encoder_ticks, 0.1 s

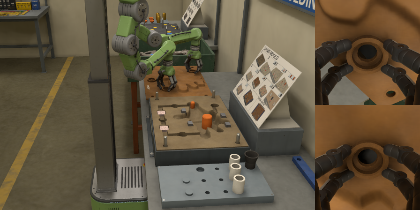R joints -50 -24 37 93 133 133 38, 274 48 75, -3 3 -100, -81 59 4, 40, tips 19 -27 146, 18 28 146, -18 28 146, -18 -27 146. L joints 18 -8 55 49 39 -120 -14, 486 340 76, -4 2 -100, -80 59 4, 39, tips 20 27 146, 18 -28 146, -18 -27 146, -18 28 146. Torso joints 804. Base. Camera 81 -1882 891, 6 90 -43, 100 -7 0
1476,1773,2466,3106,3566,3559,2483,40,19,-27,146,18,28,146,-18,28,146,-18,-27,146,2253,1956,2672,2608,2489,684,1891,39,20,27,146,18,-28,146,-18,-27,146,-18,28,146,804,0,0,2048

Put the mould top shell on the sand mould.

1484,1738,2567,3107,3484,3691,2387,25,19,8,129,18,-21,117,-18,-22,117,-18,22,118,2248,1936,2759,2599,2543,583,1955,25,19,-9,128,18,22,118,-18,22,117,-18,-21,118,806,0,0,2048
